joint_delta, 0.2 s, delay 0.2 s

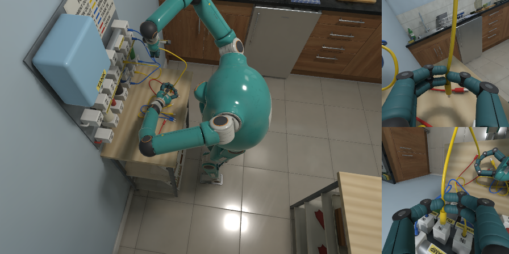R joints 147 50 -106 95 120 -106 -34, 411 -160 1220, 7 -47 -88, -8 88 -47, 0, tips 0 -11 130, 12 5 131, -12 5 130. L joints 87 42 -96 103 13 24 125, 343 -138 955, -25 -94 -23, -87 32 -38, 0, tips 0 11 130, 12 -5 131, -12 -6 131. Torso joints 474. Base. Camera 94 749 2109, 7 -48 -88, -99 -15 0

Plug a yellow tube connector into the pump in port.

R500485471462483507462500t500508495i500494496m500495497 L576545458501443557486500t500493496i500505496m500506497 T496 B500500500
